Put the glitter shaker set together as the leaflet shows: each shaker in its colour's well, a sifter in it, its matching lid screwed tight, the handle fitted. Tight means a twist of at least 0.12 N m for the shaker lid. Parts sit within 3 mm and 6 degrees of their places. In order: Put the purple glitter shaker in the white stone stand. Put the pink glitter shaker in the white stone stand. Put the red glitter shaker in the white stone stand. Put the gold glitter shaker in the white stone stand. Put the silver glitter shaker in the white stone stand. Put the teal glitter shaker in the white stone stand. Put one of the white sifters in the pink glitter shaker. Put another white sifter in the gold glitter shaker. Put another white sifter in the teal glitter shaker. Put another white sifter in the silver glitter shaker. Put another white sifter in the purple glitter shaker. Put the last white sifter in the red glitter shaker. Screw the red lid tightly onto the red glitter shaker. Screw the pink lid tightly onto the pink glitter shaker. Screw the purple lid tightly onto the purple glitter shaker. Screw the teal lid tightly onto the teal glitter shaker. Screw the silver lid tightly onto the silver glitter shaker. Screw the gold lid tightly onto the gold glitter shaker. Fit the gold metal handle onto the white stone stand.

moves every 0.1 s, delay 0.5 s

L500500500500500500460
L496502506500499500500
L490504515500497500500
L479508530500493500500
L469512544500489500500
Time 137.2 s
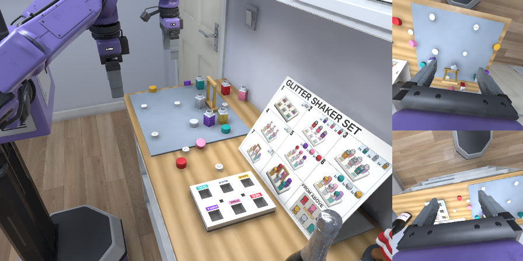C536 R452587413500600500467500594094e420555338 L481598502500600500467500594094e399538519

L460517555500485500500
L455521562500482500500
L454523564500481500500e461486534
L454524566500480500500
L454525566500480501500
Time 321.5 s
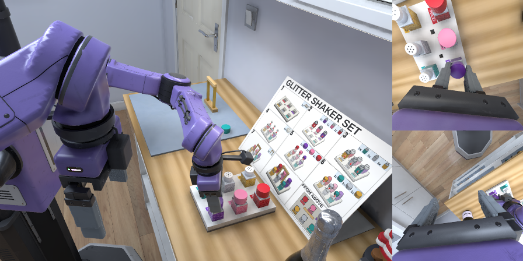C536 R470587318500600500510500600094e411555263 L517647367518598498467505406033e487608448

L500503501500563500500e495512494
L500503501500549500500e494513491
L499502500500538500500e486527478
L500502501500529500500e475541465
L500503501e476537467
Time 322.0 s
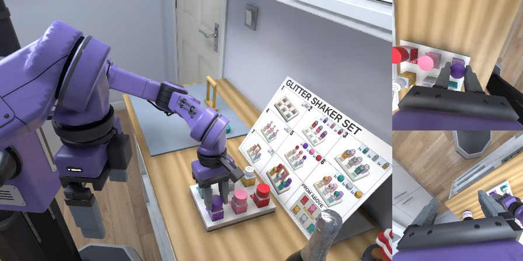C536 R470587318500600500510500600094e411555263 L518647367507598484402504482033e484617451

L500503501500509501500
hold
hold
hold
L500503501500500500515
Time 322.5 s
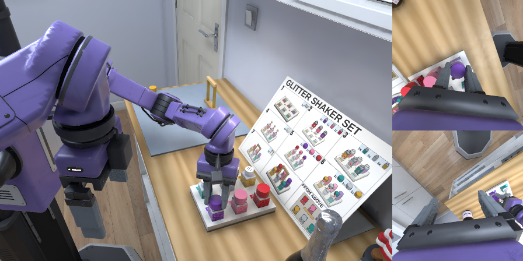C536 R470587318500600500510500600094e411555263 L518647367498598482407504535033e478627442

L500503501500500500513
hold
hold
L500499501500499500500
L501499500500487500500e507492510
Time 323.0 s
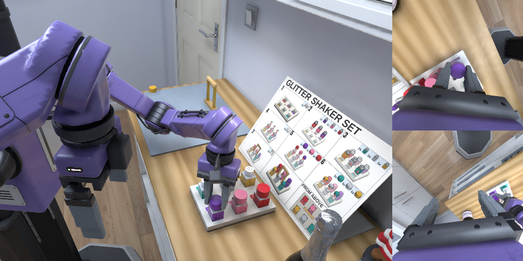C536 R470587318500600500510500600094e411555263 L517647367497598483407504538045e477629440

L501498499500471500500e513483519
L502498498500451500500e518474527
L502499499500437500500
L501499501500429500500e512479516
L501499501499425500500
L500499501499424500500e508483500
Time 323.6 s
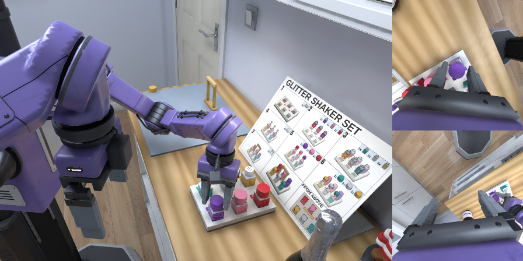C536 R470587318500600500510500600094e411555263 L518647367498598482405504532046e478628442

L501499501499424500500e509479495
L500499502500424500500e509477491
L500499502500424500500e509474488
L500500502500423500500
L500500501500423500500e508468484
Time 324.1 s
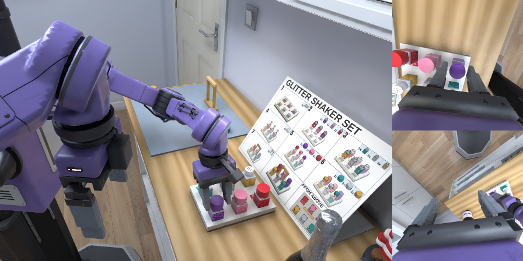C536 R470587318500600500510500600094e411555263 L518647367512598488415504448046e483618449

L500500500500423500500e507466481
L500499500500423500500e505468480
L499499500500423500500e503471483
L499499500500423500500
L498500500500424500500e501476487
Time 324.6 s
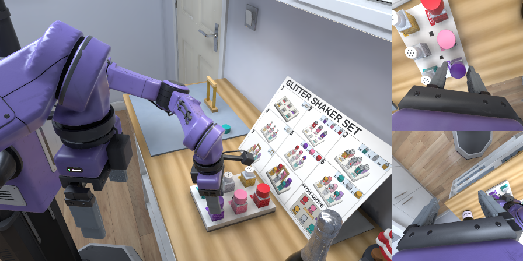C536 R470587318500600500510500600094e411555263 L518647368517598504502504400046e487608444

L499499500501424500500
L499500500500424500500e501481493
L500499500500423500500
L500499500500423500500e501485506
L500499500500424500500e501487511
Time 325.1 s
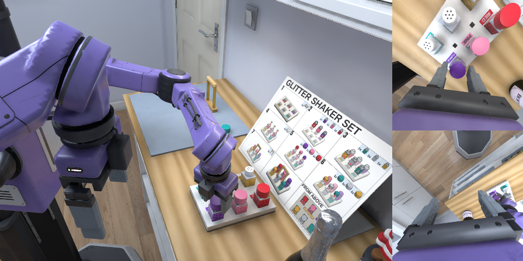C536 R470587318500600500510500600094e411555263 L517647368505599517588504453046e488596437

L500499500500424500500
L500500499500424500500e502490519
L500500499500424500500
L500500499499424501500e502487524
L500499500499424501500
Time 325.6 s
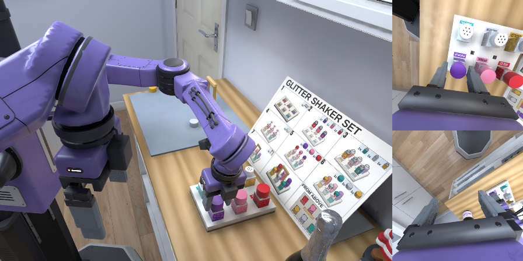C536 R470587318500600500510500600094e411555263 L517647367488598513585504553046e488589437

L500499500499423500500e500482525
L500499500500423500500
L500500500500424500500e497477517
L500500500499430500500
L500500500499438500460e491462504
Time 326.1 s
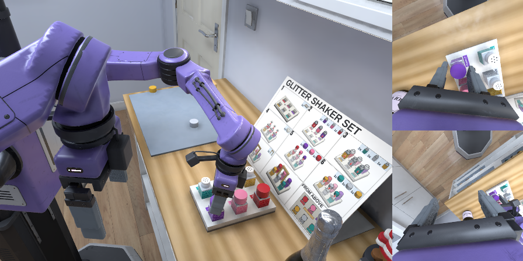C536 R470587318500600500510500600094e411555263 L517647366483599496497504600046e489583445

L500499501499455500460
L500499501500474500461
hold
L500500501500498500500e498494498
L500500501500513500500e499496496
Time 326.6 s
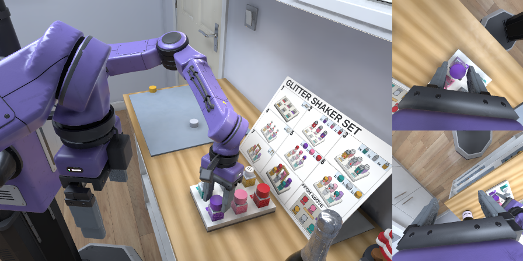C536 R470587318500600500510500600094e411555263 L518647367495599484413504549046e488573451

L500500500500530500500
L500500500500549500500
L499500500500563500500e507525494
L500500501500571500500
L500501501500574500500e506530486
